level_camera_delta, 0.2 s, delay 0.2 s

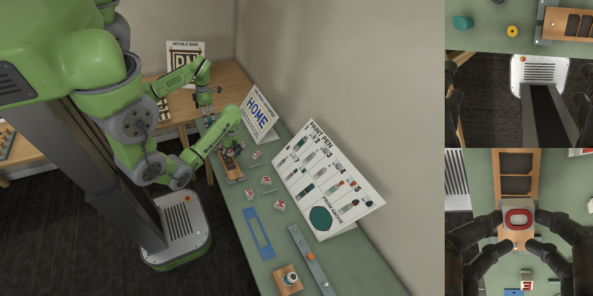R 29 817 622, 1 100 0, 93 -1 36, 29, tips 18 -22 147, 18 23 147, -18 15 145, -18 -15 145. L -94 711 782, 0 100 0, 37 0 -93, 126, tips 18 74 147, 18 -74 147, -18 -74 147, -18 74 147. Base. Camera 920, -1 78 63, 100 1 0

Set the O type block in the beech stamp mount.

R505502504500500501485t500504499i500495499m500501500r500499500 L505503504499500501500 B488503481
